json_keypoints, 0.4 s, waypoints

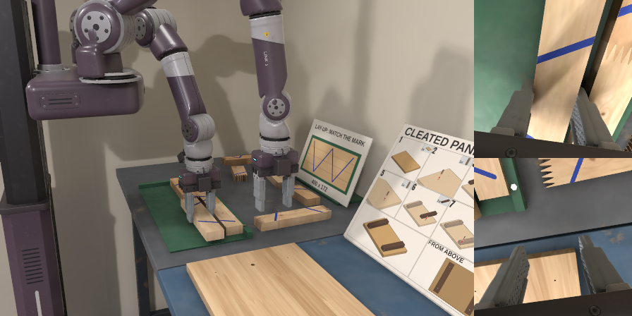R 380 -354 100, 0 0 -100, 100 0 0, 58. L 253 -199 28, 0 0 -100, 100 0 0, 42. Base. Camera -40 -1182 477, 36 89 -28, 93 -37 0
{"right": {"points": [380.2, -354.7, 220.2, 340.6, -354.4, 100.3, 419.0, -354.4, 100.1]}, "left": {"points": [253.0, -199.0, 147.6, 283.8, -198.9, 27.5, 221.4, -199.0, 27.7]}, "base": [0.0, 0.0, 0.000]}

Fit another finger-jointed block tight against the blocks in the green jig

{"right": {"points": [379.8, -353.1, 220.5, 340.4, -353.5, 100.6, 418.8, -353.6, 100.4]}, "left": {"points": [253.3, -198.8, 140.7, 291.6, -198.9, 20.6, 214.2, -198.0, 20.8]}, "base": [0.2, 0.0, 0.000]}
